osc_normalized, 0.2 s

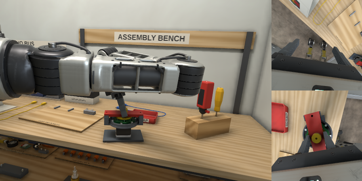R 254 -418 956, -3 -29 -96, -99 14 -1, 43. L 455 98 1138, 0 0 -100, 0 -100 0, 110. Base. Camera -356 -295 1176, 94 -26 -22, -25 -97 5

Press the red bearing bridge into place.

[0.001, 0.000, -0.025, 0.000, 0.000, 0.000, 0.40, 0.000, 0.000, 0.000, 0.000, 0.000, 0.000, -1.00, 0.000, 0.000, 0.000]
